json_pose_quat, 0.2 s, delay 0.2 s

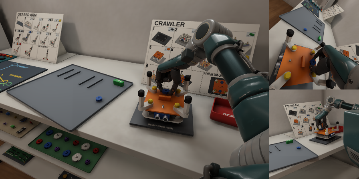R 592 17 79, 0 0 -100, -7 100 0, 10, tips 15 29 124, 15 65 125, 7 45 63, -10 42 56, -22 42 51. Camera 171 -230 377, 62 59 -53, 68 -73 -1
{"arm": {"position": [0.592, 0.017, 0.079], "rotation": [0.002, 0.036, -0.999, -0.001], "gripper": 0.010, "thumb": [0.015, 0.029, 0.124], "index": [0.015, 0.065, 0.125], "middle": [0.007, 0.045, 0.063], "ring": [-0.010, 0.042, 0.056], "little": [-0.022, 0.042, 0.051]}}

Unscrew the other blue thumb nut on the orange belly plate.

{"arm": {"position": [0.594, 0.017, 0.081], "rotation": [0.002, -0.242, -0.970, 0.002], "gripper": 0.013, "thumb": [0.015, 0.027, 0.124], "index": [0.015, 0.066, 0.125], "ring": [-0.010, 0.043, 0.056], "little": [-0.021, 0.042, 0.051]}}
